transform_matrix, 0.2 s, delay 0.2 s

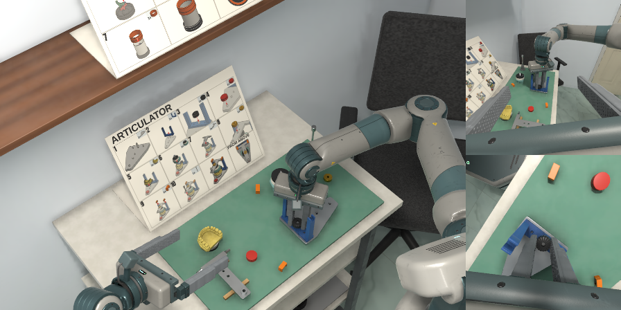R 498 -290 50, 0 0 -100, 97 26 0, 25. L 537 65 348, -13 -94 -33, -97 5 23, 128. Camera 38 586 1522, 39 -51 -77, -81 -59 -2
right matrix: -0.262 0.965 0.000 0.498 0.965 0.262 0.001 -0.290 0.001 0.000 -1.000 0.050; gripper: 0.025
left matrix: 0.195 -0.973 -0.127 0.537 -0.349 0.052 -0.936 0.065 0.917 0.227 -0.329 0.348; gripper: 0.128

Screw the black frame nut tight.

right matrix: 0.652 0.758 -0.002 0.498 0.758 -0.652 0.000 -0.290 -0.001 -0.001 -1.000 0.050; gripper: 0.012
left matrix: 0.194 -0.973 -0.126 0.537 -0.349 0.052 -0.936 0.065 0.917 0.226 -0.329 0.348
